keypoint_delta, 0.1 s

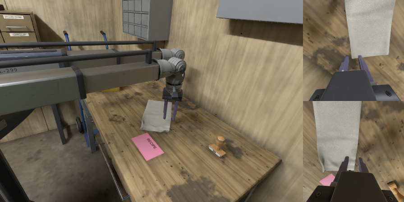R 106 416 596, 0 100 0, 99 0 -16, 30. L 136 416 785, 0 100 0, -99 0 15, 30. Camera 1356, 3 49 87, 100 -6 0

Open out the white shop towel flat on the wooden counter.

R500517500 L500517500
